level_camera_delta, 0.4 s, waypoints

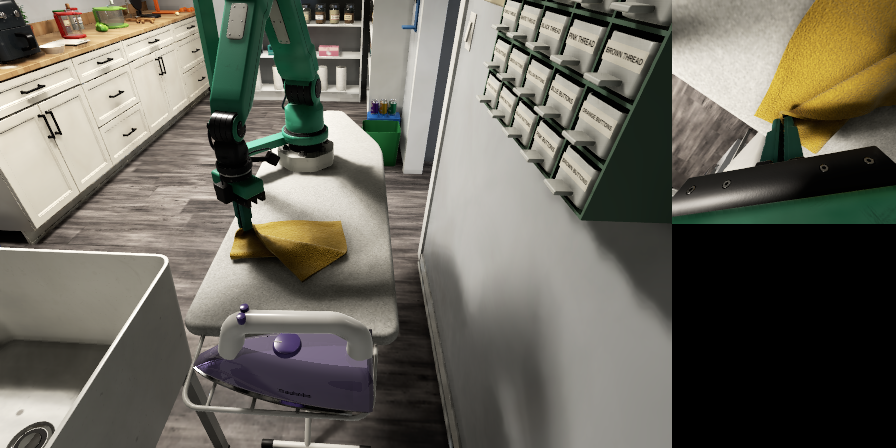R -201 472 652, 0 100 0, 77 0 -64, 4. Camera 1389, 0 59 81, 100 0 0

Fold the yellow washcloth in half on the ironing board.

R500512512500500500536
